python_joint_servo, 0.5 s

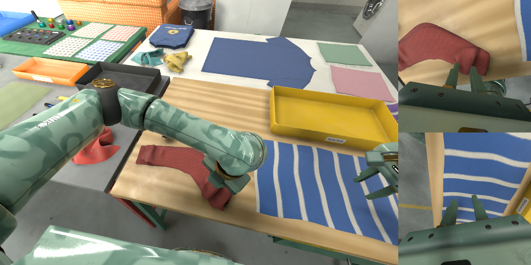R joints 73 82 -79 124 111 -99 -35, 354 -375 982, 0 0 -100, 95 31 0, 33. L joints 80 6 -100 109 107 -117 109, 332 -3 925, 12 16 -98, -56 -80 -20, 25. Torso joints 375. Base. Head 10 52. Camera 128 13 1404, 61 11 -79, 17 -99 0
right.servo_j([1.272, 1.425, -1.378, 2.163, 1.945, -1.733, -0.611])
right.gripper.move(0.033)
left.servo_j([1.390, 0.109, -1.741, 1.902, 1.861, -2.046, 1.907])
left.gripper.move(0.025)
torso.move(0.375)
base.move(0.000, 0.000, 0.000)
head.move(0.173, 0.907)

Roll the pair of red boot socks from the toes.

left.servo_j([1.306, 0.049, -1.743, 1.871, 1.787, -1.982, 1.908])
left.gripper.move(0.027)
